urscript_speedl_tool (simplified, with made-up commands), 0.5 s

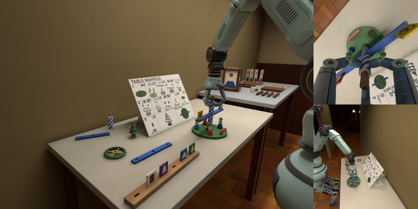R 281 252 915, 1 100 1, -93 1 37, 19, tips 0 -19 132, 15 8 132, -14 8 132. Base. Camera 393, 1 26 96, 100 -2 0

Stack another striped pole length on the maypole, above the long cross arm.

speedl(in_tool([0.000, 0.000, 0.000, 0.00, 0.00, 0.00]), a=5)
rq_move(183)
set_thumb([0.000, -0.037, 0.008])
set_index([0.041, 0.027, 0.010])
set_middle([-0.038, 0.021, 0.009])
set_base([0.000, 0.000, 0.000])
